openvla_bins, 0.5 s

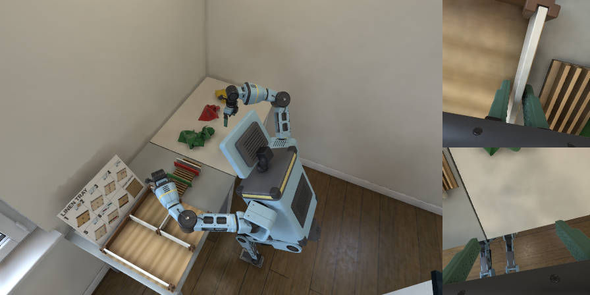R 55 -183 1551, -4 64 77, 45 -67 59, 110. L -356 295 1500, -4 64 77, 42 -69 59, 19. Base. Camera 2191, 4 -64 -77

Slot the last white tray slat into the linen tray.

128 128 128 128 128 128 255 133 97 100 128 128 128 45 128 128 128
